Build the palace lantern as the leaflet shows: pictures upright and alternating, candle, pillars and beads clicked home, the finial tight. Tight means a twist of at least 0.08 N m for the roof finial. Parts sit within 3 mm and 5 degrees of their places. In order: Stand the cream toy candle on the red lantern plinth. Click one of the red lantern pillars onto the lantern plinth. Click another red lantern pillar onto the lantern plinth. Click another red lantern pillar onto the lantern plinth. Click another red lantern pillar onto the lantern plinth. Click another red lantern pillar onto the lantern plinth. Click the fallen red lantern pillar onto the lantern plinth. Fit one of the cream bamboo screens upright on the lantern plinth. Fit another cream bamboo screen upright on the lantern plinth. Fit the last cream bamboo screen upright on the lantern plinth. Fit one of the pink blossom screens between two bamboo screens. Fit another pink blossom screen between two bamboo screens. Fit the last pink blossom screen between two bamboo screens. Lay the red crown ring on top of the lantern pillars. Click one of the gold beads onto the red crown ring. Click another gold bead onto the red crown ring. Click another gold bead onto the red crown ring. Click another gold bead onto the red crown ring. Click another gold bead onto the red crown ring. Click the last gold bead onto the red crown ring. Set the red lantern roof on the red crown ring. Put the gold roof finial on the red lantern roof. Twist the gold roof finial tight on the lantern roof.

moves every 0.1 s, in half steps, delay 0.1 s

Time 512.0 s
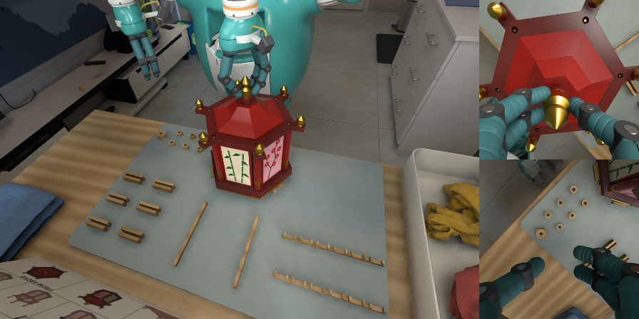C548 R434569400501600497550497414030t500476645i512523646m488523647e370512442 L495569370500600500412500453017t500517645i512483647m488483646e569514357

L500502500500538500500t500490496i500509497
L500502500498538500500t500491497i500508498m500507498
L500502500500538500500t500490496i500509497m500508497
L500502500500538500500t500489496i500510497m500509497
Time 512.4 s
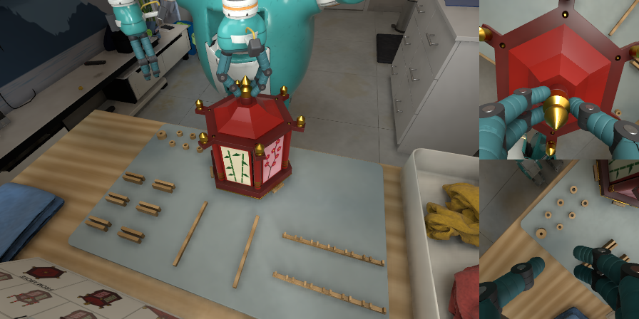C548 R434569400501600497550497414030t500476645i512523646m488523647e370512442 L495569370500600500402500480017t500517645i512483647m488483646e568515357

L500502500500538500500t500488496
L500500500500540502500
L500502500500538502500
L500502500500538500500
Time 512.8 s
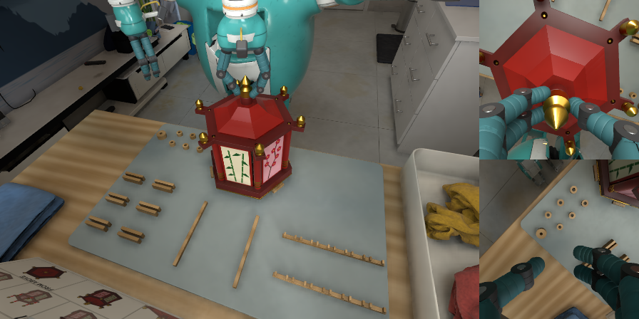C548 R434569400501600497550497414030t500476645i512523646m488523647e370512442 L495569371499600500401499512017t500517646i512483647m488483646e568518356

L500502500500538500500t500489496i500509497m500508497
L500502500500538500500t500488495i500510496m500509497
L500502500500538500500
L498500500500538500500i500510497
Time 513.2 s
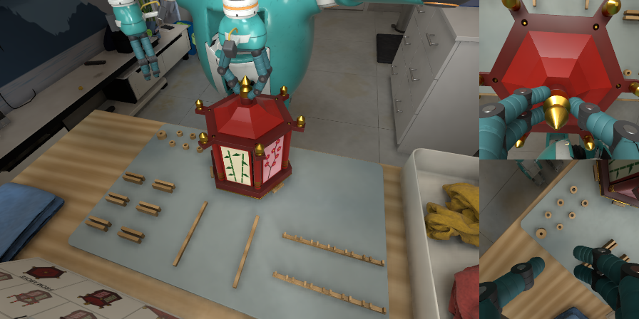C548 R434569400501600497550497414030t500476645i512523646m488523647e370512442 L495569371499600500407499537017t500517646i512483647m488483646e568519356

L500500500500538500500
L500502500500540500500t500490497i500508498m500507498
L500502500500540500500t500492497i500507498m500506498
L500502500500538500500t500491497
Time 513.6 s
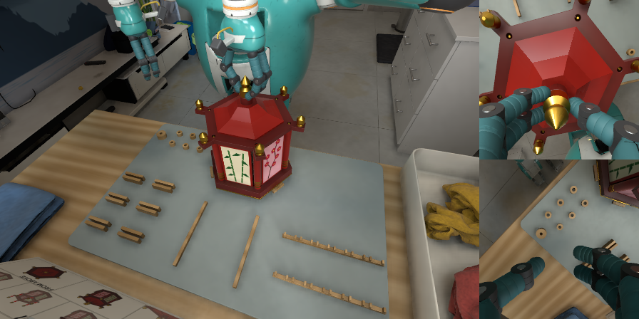C548 R434569400501600497550497414030t500476645i512523646m488523647e370512442 L495569371500600500424500565017t500517646i512483647m488483646e567521355

L500502500500538500500t500490496i500509497m500507497
L500502500500538500500t500488496i500510497m500508497
L500502500500538500500m500509497
L500502500500538500500
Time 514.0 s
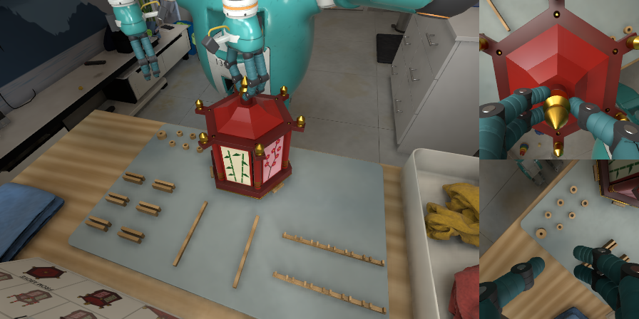C548 R434569400501600497550497414030t500476645i512523646m488523647e370512442 L495569371500600500442500582017t500517646i512483647m488483646e567522355

L500502500500538500500
L500502500500538502500
L500502500500538502500
L500502500500538500500
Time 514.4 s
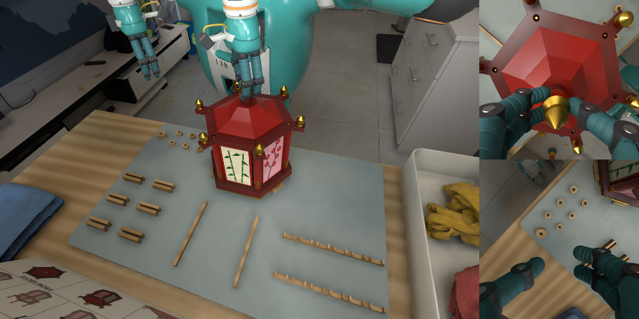C548 R434569400501600497550497414030t500476645i512523646m488523647e370512442 L495569371499600500468499595017t500517646i512483647m488483646e567524355

L500502500500538500500
L500502500500538500500
L500502500500538500500
L500500500500540500500
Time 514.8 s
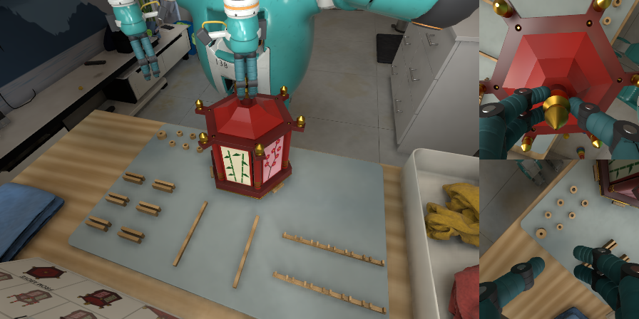C548 R434569400501600497550497414030t500476645i512523646m488523647e370512442 L495569371499600500500500600017t500517646i512483647m488483646e567526354

L500500500500540500500
L500502500500538500500t500490496i500509497m500507498
L500502500500538500500t500492497i500507498m500506499
L500502500500538500500t500491496i500508497m500507498
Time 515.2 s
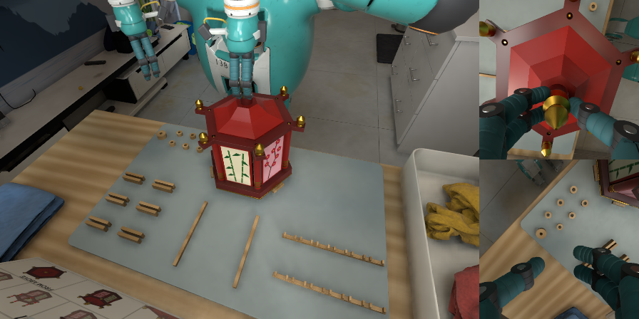C548 R434569400501600497550497414030t500476645i512523646m488523647e370512442 L495569371499600501525500597017t500517646i512483647m488483646e567527354

L500502500500538500500t500490496i500509497
L500502500500538500500t500488496i500510497m500509497
L500502500500538500500
L500502500500538500500
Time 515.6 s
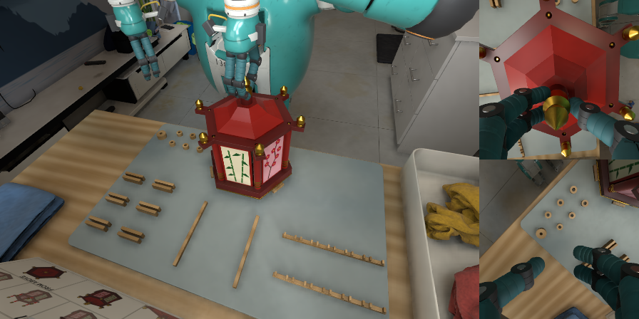C548 R434569400501600497550497414030t500476645i512523646m488523647e370512442 L495569371500600501555500584017t500517646i512483647m488483646e566529354

L500502500500538500500
L500500500500538500500
L500502500500538500500
L500502500500540500500
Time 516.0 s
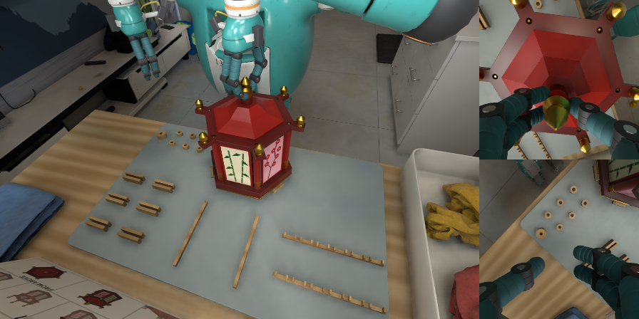C548 R434569400501600497550497414030t500476645i512523646m488523647e370512442 L496569371500600500574500567017t500517646i512483647m488483646e566530354

L500502500500540500500t500489496i500509497m500508498
L500502500500538500500t500488495i500510496m500509497
L500500500500538500500
L500502500500538500500
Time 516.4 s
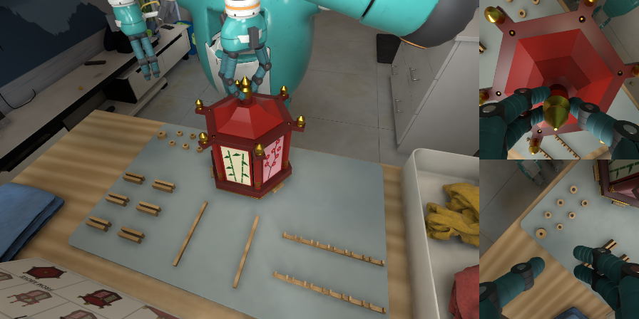C548 R434569400501600497550497414030t500476645i512523646m488523647e370512442 L496569371500600500592500540017t500517646i512483647m488483646e565532354

L500502500500538500500t500490496i500509497m500508497
L500502500500530500500t500491497i500508498m500507498
Lt500490496i500509497
Lt500489496m500508497
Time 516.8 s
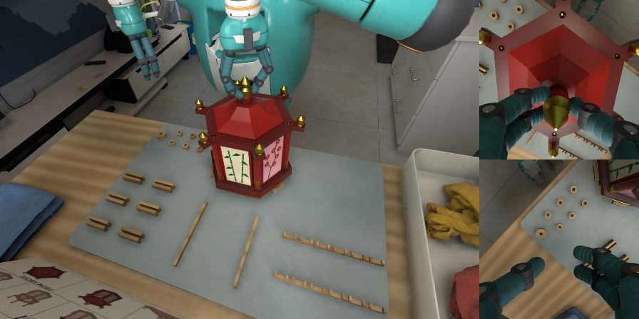C548 R434569400501600497550497414030t500476645i512523646m488523647e370512442 L496569371500600500599500517017t500517646i512483647m488483646e565533353

L500502500500500500500t500488496i500510497m500509497
hold
hold
L500500500500502500500
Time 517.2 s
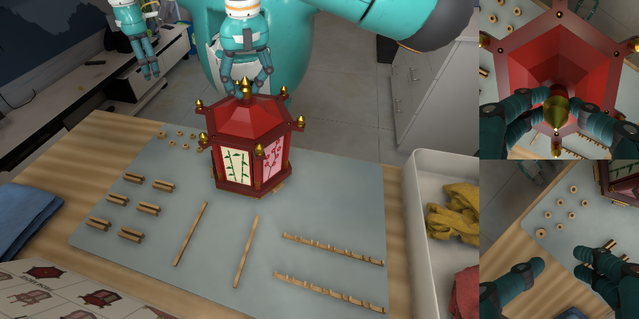C548 R434569400501600497550497414030t500476645i512523646m488523647e370512442 L496569371500600500599500516017t500517646i512483647m488483646e565533353

L500502500500508500500
L500502500500512500500
L500502500500512500500t500489496i500509497m500508497
L500502500500512500500t500488495i500510496m500509497
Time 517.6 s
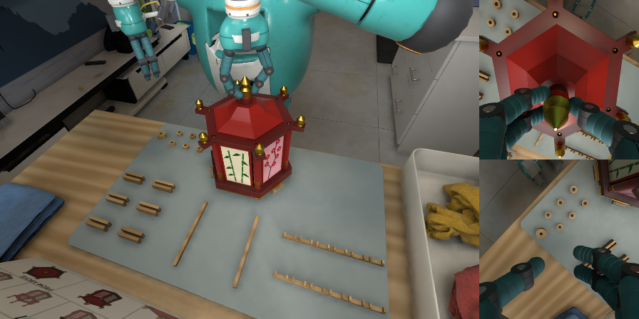C548 R434569400501600497550497414030t500476645i512523646m488523647e370512442 L496569371500600500600500508017t500517646i512483647m488483646e565534353

L500500500500514500500
L500502500500514500500
L498502500500514500500t500490496i500509497m500508497
L500502500500514500500t500491497i500508498m500507498
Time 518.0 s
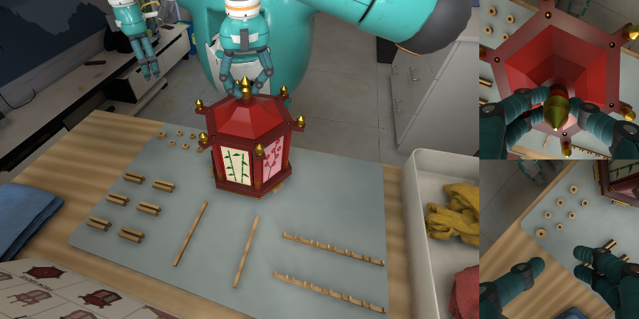C548 R434569400501600497550497414030t500476645i512523646m488523647e370512442 L496569371500600500600500498017t500517646i512483647m488483646e565534353

L500502500500514500500t500490497
L500502500500510500500t500488496i500509497m500508497
Li500510496m500509497
L500502502500502500500
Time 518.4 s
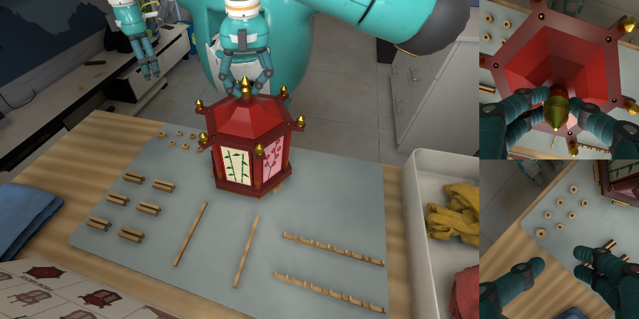C548 R434569400501600497550497414030t500476645i512523646m488523647e370512442 L496569371500600500600500491017t500517646i512483647m488483646e565534353

hold
L500500500
hold
L500502500
Lt500492497i500507498m500506498
hold
Lt500490497i500508498m500507498
Lt500489496i500509497m500508497
L500500500t500494498i500505499m500504499
Lt500501500i500500499m500500501e504490500
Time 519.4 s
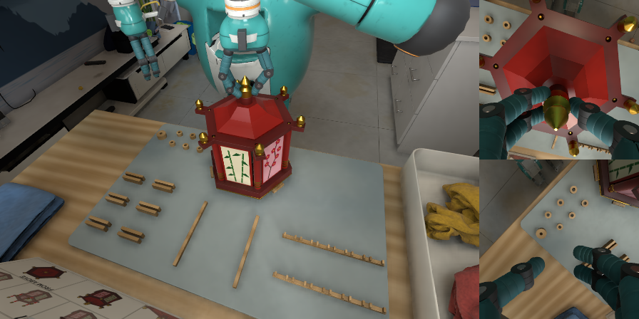C548 R434569400501600497550497414030t500476645i512523646m488523647e370512442 L496569371500600500600500490017t500517646i512483647m488483646e565534353

Lt500502500i500498500m500498500
Lt500503500i500497500m500497500
L500500500t500503500i500496500m500496499
Lt500508500i500492500m500492500
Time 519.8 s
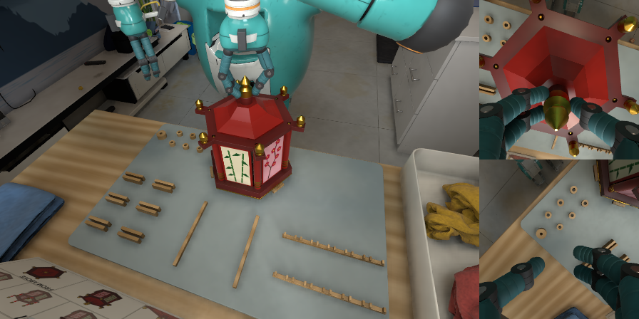C548 R434569400501600497550497414030t500476645i512523646m488523647e370512442 L496569371500600500600500490022t500520646i512481647m488481646e565533353

Lt500512500i500489500m500488501
Lm500492501
hold
hold
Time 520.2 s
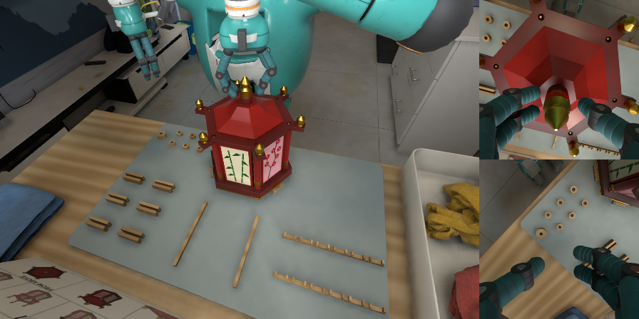C548 R434569400501600497550497414030t500476645i512523646m488523647e370512442 L496569371500600500600500490044t500531646i512470647m488470647e565533353

Lm500499500
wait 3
L498500500e500492502
L496498498
L498498498498488498500e504470504
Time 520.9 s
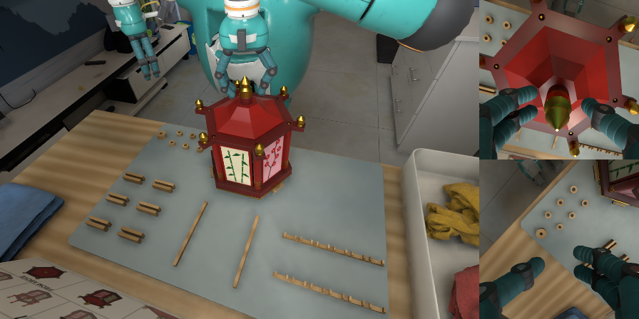C548 R434569400501600496550496414030t500476645i512523646m488523647e370512442 L495569371500600500600500490046t500532646i512469647m488469647e565532354

L500500500500466498500e510458506
L500498500500438500500
L500500500500410502500
L500500500500394500500e506480502
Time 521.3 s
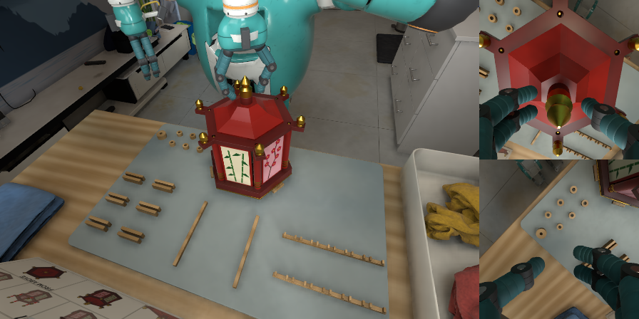C548 R434569400501600497550497414030t500476645i512523646m488523647e370512442 L495569370500600500594500533046t500532646i512469647m488469647e566526354

L500500500500390500500
L500500500500390500500
L500498500498390500500
L500500500500390500500e504480506
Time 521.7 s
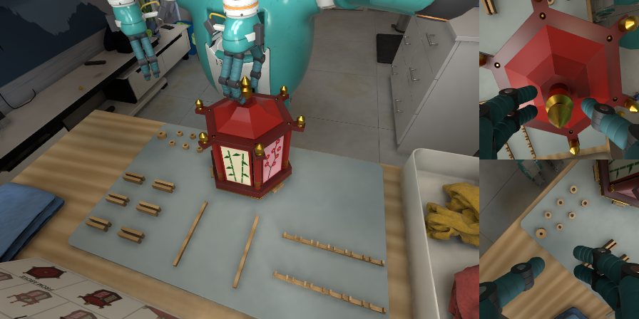C548 R434569400501600497550497414030t500476645i512523646m488523647e370512442 L495569370500600500549500587046t500532646i512469647m488469647e567523355

L500500500500390500500
L500500500500390500500
L500502500500390500500
L500500500498390500500e504478506
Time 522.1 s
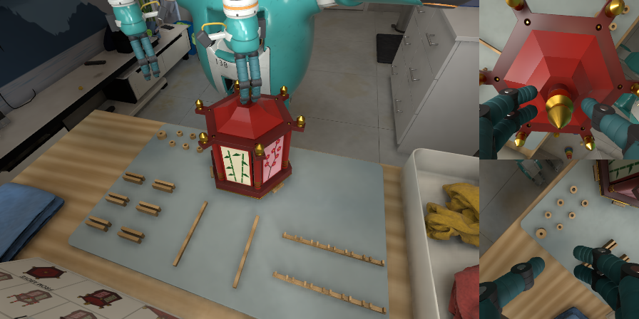C548 R434570400501600497550497414030t500476645i512523646m488523647e370512442 L495569370501600500460500592046t500532646i512469647m488469647e568518356

L500500500498390500500
L500500500500388500500
L500500500500390502500
L500500500500390500500e504478506
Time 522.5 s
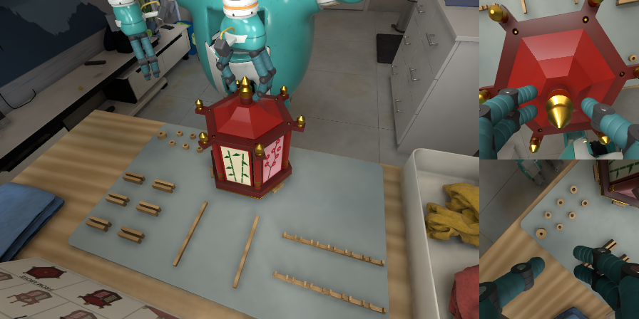C548 R434569400501600497550497414030t500476645i512523646m488523647e370512442 L495569370500600500410500543046t500532646i512469647m488469647e568515357

L500500500500390500500
L500500500500390500500e500492502
L500498500500390500500
L500500500500390500500
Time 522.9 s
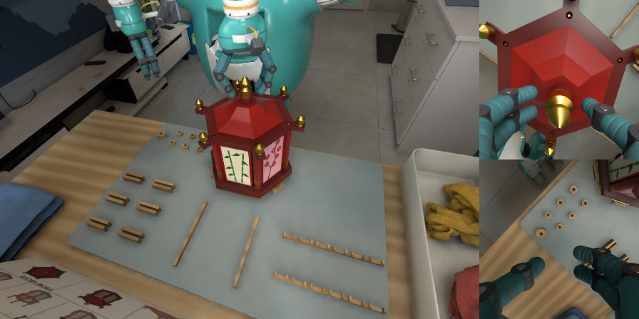C548 R434570400501600497550497414030t500476645i512523646m488523647e370512442 L495569371500600500407500464046t500532646i512469647m488469647e569512358

L500498500498390500500
L500500500500390500500
L500500500500388500500e500478508
L500500500500400500500
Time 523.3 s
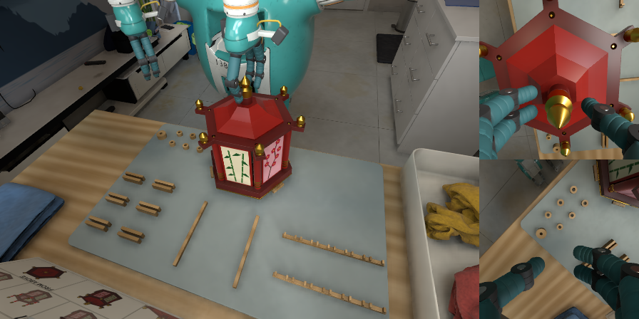C548 R434569400501600497550497414030t500476645i512523646m488523647e370512442 L495569370500600500463500407046t500532646i512469647m488469647e569509359

L500500500500422500500
L500500500500438500500
L500500500500442500500
L500500500500450500500
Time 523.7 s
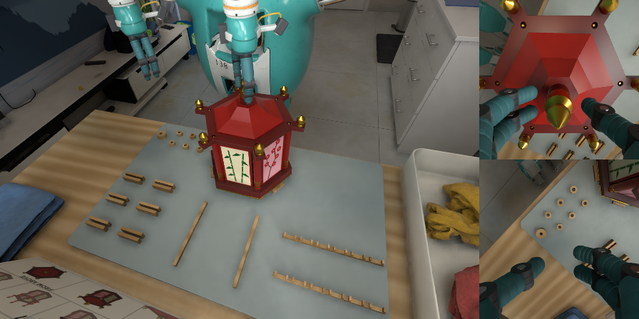C548 R434569400501600497550497414030t500476645i512523646m488523647e370512442 L495569370500600500519500402046t500532646i512469647m488469647e569506360

L502500498500464500500
L502500498500480500500
L500500500500492500500
hold
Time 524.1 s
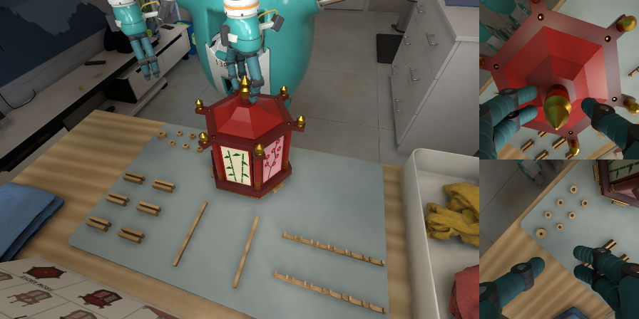C548 R434569400501600497550497414030t500476645i512523646m488523647e370512442 L495569370500600500541500409046t500532646i512469647m488469647e569505361

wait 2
Lt500494500i500505500m500505500
L500498498
Lt500494500i500505500m500506500
Lt500494500i500505500m500506500
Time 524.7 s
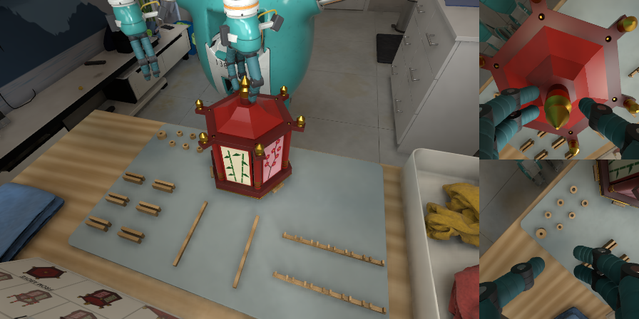C548 R434569400501600497550497414030t500476645i512523646m488523647e370512442 L495568370500600500541500409037t500528646i512473647m488473647e569504361

Lt500494500i500505500m500506500
Lt500494500i500505500m500506500
Lt500494500i500505500m500506500
Lt500494500i500505500m500506500
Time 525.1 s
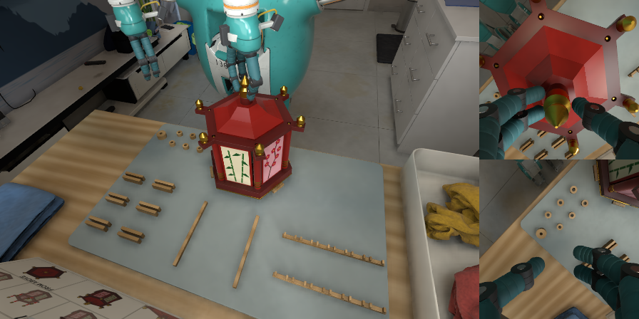C548 R434569400501600497550497414030t500476645i512523646m488523647e370512442 L495568370500600500541500409024t500521646i512478647m488480647e569504361

Lt500496500i500505500m500501500
Lt500499499i500505500
Lt500495498i500502499m500504498
Lt500490496i500505497m500509497
Lt500488496i500507497m500510497
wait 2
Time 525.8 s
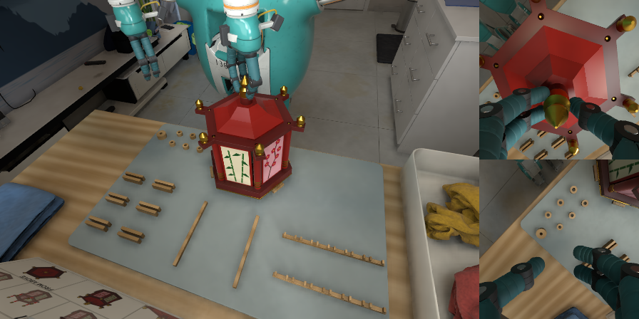C548 R434569400501600497550497414030t500476645i512523646m488523647e370512442 L495568370500600500541500409018t500517646i512482646m488481647e569504361

Lt500489496i500507498m500510497
hold
Li500508498
Lt500488496
hold
Li500508497
Lt500488495m500511497
Lt500487495
hold
Li500509497
Lm500512496
Lt500486495
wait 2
L500500500500502500500
L500502500500506500500
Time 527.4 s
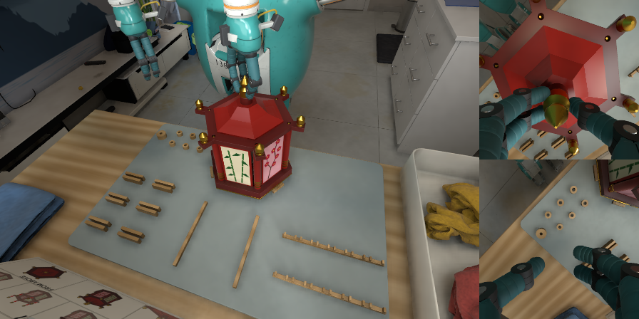C548 R434569400501600497550497414030t500476645i512523646m488523647e370512442 L495568370500600500541500409018t500517646i512483646m488482647e569504361

L500502500500510500500
L500502500500514500500
L500504500500520500500
L500502500500524500500
